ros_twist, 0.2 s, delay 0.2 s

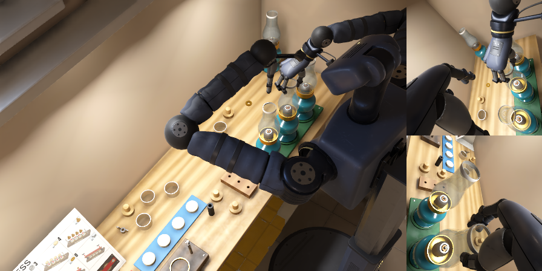R 412 -168 317, 8 -1 -100, 36 93 2, 41, tips 15 17 124, 25 72 126, 6 75 125, -10 43 56, -22 42 51. L 392 -30 491, -1 0 -100, -63 78 0, 96, tips 15 12 123, 24 -104 125, 6 -106 125, -10 -41 66, -21 -40 59. Base. Camera -246 708 1479, 50 -34 -79, -68 -73 -11

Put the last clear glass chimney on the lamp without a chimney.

right_twist: {linear: {x: 0.000, y: 0.000, z: 0.070}, angular: {x: 0.00, y: 0.00, z: 0.00}}
right_gripper: {position: 0.050}
right_thumb: {thumb_x: 0.000, thumb_y: -0.014, thumb_z: 0.001}
right_index: {index_x: 0.001, index_y: 0.016, index_z: 0.000}
right_middle: {middle_x: 0.000, middle_y: 0.016, middle_z: 0.001}
right_ring: {ring_x: 0.000, ring_y: 0.000, ring_z: 0.000}
right_little: {little_x: 0.000, little_y: 0.000, little_z: 0.000}
left_twist: {linear: {x: 0.000, y: 0.000, z: 0.000}, angular: {x: 0.00, y: 0.00, z: 0.00}}
left_gripper: {position: 0.096}
left_thumb: {thumb_x: 0.000, thumb_y: 0.000, thumb_z: 0.000}
left_index: {index_x: 0.000, index_y: 0.000, index_z: 0.000}
left_middle: {middle_x: 0.000, middle_y: 0.000, middle_z: 0.000}
left_ring: {ring_x: 0.000, ring_y: 0.000, ring_z: 0.000}
left_little: {little_x: 0.000, little_y: 0.000, little_z: 0.000}
cmd_vel: {linear: {x: 0.000, y: 0.000}, angular: {z: 0.00}}
